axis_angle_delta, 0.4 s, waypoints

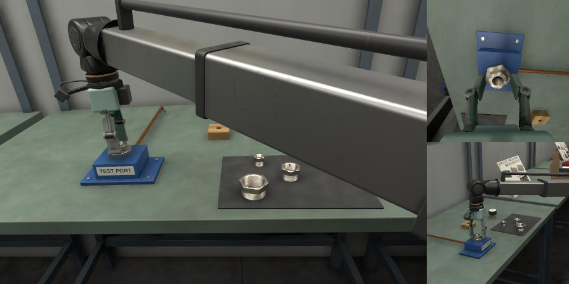R 715 -586 81, 0 0 -100, 12 -99 0, 51. Base. Camera 443 -16 354, 8 -89 -44, -100 -6 -6

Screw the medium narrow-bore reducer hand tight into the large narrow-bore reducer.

position: 0.0 0.0 0.0; rotation: 0.00 0.00 1.00 41.3; gripper: 1.1
base: 0.0 0.0 0.0
